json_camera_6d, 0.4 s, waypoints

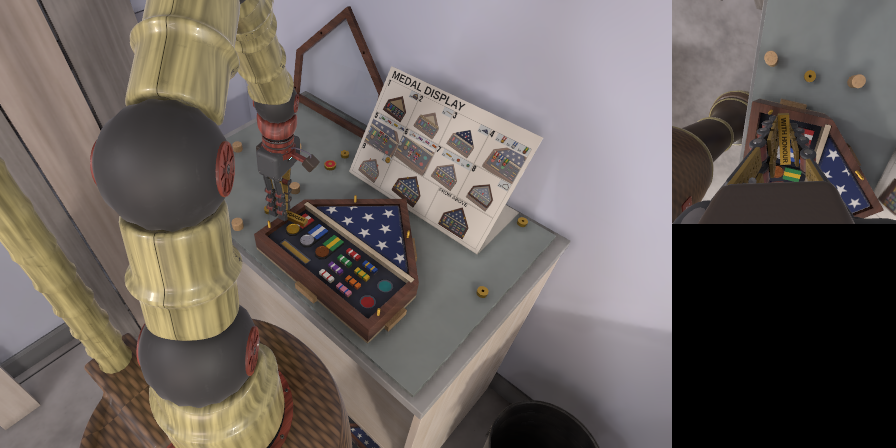R -124 -39 1095, -4 69 72, 49 -62 62, 17. Base. Camera 909, 0 -67 -74
{"arm": {"position": [-0.124, -0.039, 1.095], "rotation": [-0.871, -0.382, 0.310, 0.490, -0.616, 0.616], "gripper": 0.017}, "base": [0.000, 0.000, 0.000]}

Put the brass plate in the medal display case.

{"arm": {"position": [-0.107, 0.023, 1.080], "rotation": [-0.703, -0.528, 0.476, 0.709, -0.466, 0.530], "gripper": 0.012}, "base": [0.000, 0.000, 0.000]}
